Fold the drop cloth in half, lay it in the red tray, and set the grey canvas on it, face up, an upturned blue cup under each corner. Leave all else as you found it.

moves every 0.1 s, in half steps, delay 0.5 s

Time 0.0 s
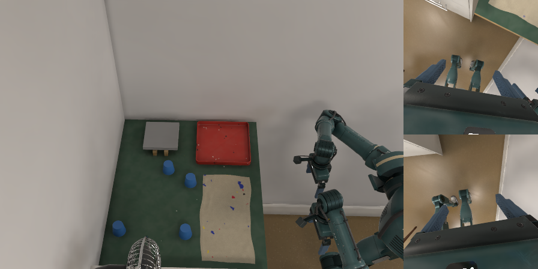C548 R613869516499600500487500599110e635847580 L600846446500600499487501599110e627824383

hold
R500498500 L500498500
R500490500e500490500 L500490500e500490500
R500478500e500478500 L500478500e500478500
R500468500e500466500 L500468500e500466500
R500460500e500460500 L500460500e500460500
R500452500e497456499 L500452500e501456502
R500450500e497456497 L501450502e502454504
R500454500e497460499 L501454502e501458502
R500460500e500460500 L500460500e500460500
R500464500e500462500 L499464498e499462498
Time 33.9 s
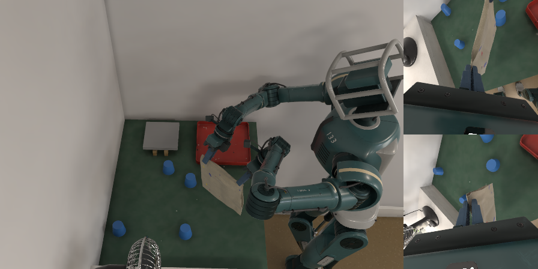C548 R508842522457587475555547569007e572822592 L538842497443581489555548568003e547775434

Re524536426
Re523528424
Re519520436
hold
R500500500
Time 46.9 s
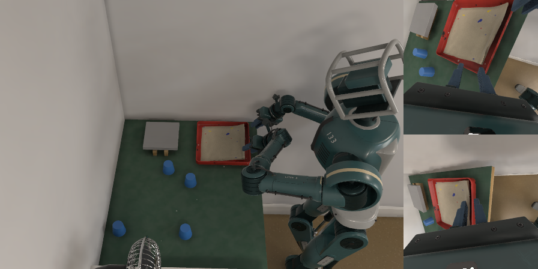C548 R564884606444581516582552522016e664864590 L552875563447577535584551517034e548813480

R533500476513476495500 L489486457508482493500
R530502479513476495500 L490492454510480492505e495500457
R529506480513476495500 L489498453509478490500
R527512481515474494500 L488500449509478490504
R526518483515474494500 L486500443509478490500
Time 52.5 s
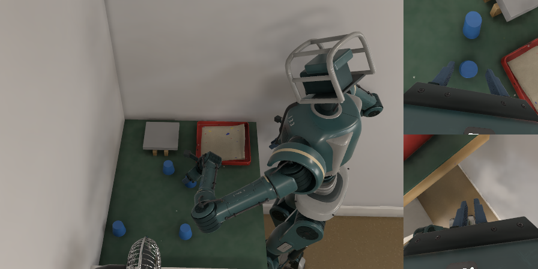C548 R586913602454586521542500591016e682842599 L493889539462587532565501576072e508818448

hold
L500500500500500500497
hold
L500500500500500500497
hold
L500500500500500500497
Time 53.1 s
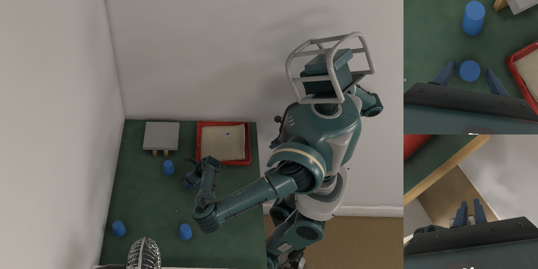C548 R586913602454586521542500591016e682842600 L492894539462587532565501576072e509822450

hold
L500500500500500500497
hold
L500500500500500500497
hold
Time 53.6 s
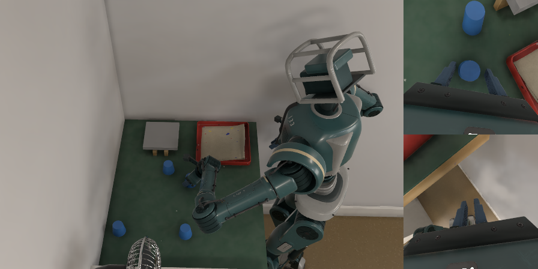C548 R586913602454586521542500591016e682842600 L492894539462587532565501576064e509822450

L500500500500500500497
hold
L500500500500500500497
hold
L500500500500500500497
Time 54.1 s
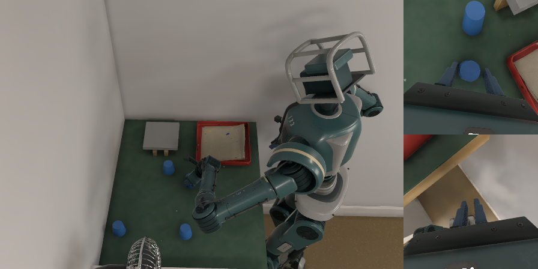C548 R586913602454586521542500591016e682842600 L492894539462587532565501576058e509822450

hold
L500500500500500500497
hold
L500500500500500500497
hold
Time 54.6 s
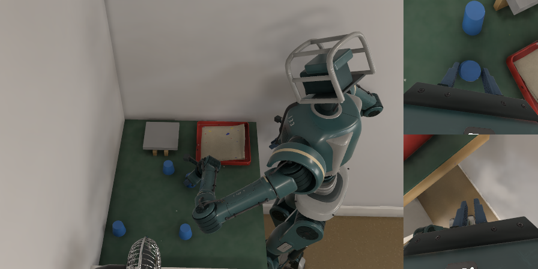C548 R586913602454586521542500591016e682842600 L492894539462587532565501576049e509822450

L500500500500500500497
L500500500500500500497
L500500500500500500497
L500500500500500500497
L500500500500500500497
L500496500500500500497
L500488500500500500497
L498480501
L500472500500502500500
L500464500
L500458500500502500500e493474492
L502460506500504500500
L503462514500506500500
